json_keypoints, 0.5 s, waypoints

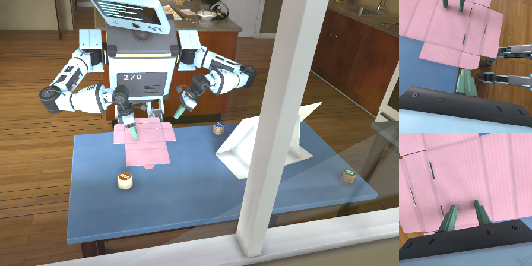R 436 -70 16, 1 27 -96, 100 -1 0, 40. L 362 142 58, 0 -53 -85, -100 1 0, 0. Base. Camera 1790 -167 882, -81 25 -53, 24 97 8
{"right": {"points": [435.3, -102.0, 131.5, 406.1, -69.7, 15.8, 465.9, -70.1, 16.0]}, "left": {"points": [362.8, 205.2, 160.2, 352.4, 142.1, 58.1, 372.4, 141.9, 58.2]}, "base": [0.0, 0.0, 0.000]}

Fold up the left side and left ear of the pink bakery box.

{"right": {"points": [433.8, -102.6, 125.9, 403.6, -71.2, 10.2, 463.6, -71.5, 10.0]}, "left": {"points": [357.8, 216.4, 118.3, 345.8, 148.1, 19.8, 365.8, 147.5, 19.8]}}
